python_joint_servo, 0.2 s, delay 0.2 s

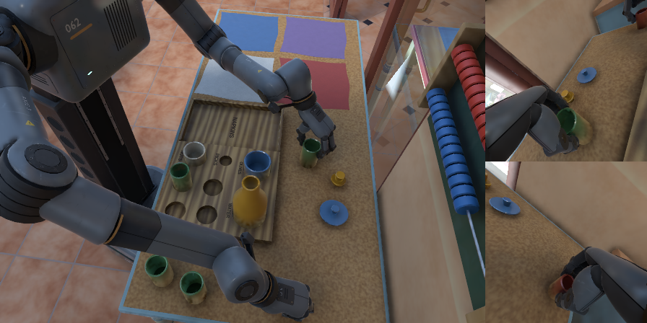R joints 80 48 -116 72 76 -12 40, 713 -219 44, 0 0 -100, 93 37 0, 27, tips 17 24 123, 25 68 125, 6 66 124, -13 40 64. L joints 14 25 -23 103 15 -70 23, 596 192 69, -1 0 -100, -99 14 1, 44, tips 17 -16 124, 26 -78 125, 6 -74 124, -14 -43 56. Torso joints 699. Base. Camera 719 -433 836, -29 51 -81, 87 49 0
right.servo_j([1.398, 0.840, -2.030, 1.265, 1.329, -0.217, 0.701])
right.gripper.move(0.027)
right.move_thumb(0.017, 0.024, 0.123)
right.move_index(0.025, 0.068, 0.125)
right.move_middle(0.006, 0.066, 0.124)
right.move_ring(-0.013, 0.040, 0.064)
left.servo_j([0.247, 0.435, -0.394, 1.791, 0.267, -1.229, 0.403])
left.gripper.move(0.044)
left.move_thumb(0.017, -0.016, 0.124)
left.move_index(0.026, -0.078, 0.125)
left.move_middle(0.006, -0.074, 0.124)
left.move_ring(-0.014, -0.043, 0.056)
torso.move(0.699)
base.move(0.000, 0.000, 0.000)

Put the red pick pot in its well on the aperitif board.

right.servo_j([1.438, 0.880, -2.023, 1.319, 1.348, -0.248, 0.685])
right.gripper.move(0.011)
right.move_thumb(0.018, 0.034, 0.121)
right.move_index(0.024, 0.061, 0.123)
right.move_middle(0.006, 0.061, 0.123)
right.move_ring(-0.013, 0.040, 0.059)
left.servo_j([0.247, 0.435, -0.394, 1.792, 0.267, -1.229, 0.403])
left.gripper.move(0.029)
left.move_thumb(0.019, -0.035, 0.120)
left.move_index(0.025, -0.068, 0.124)
left.move_middle(0.006, -0.065, 0.121)
left.move_ring(-0.013, -0.043, 0.056)
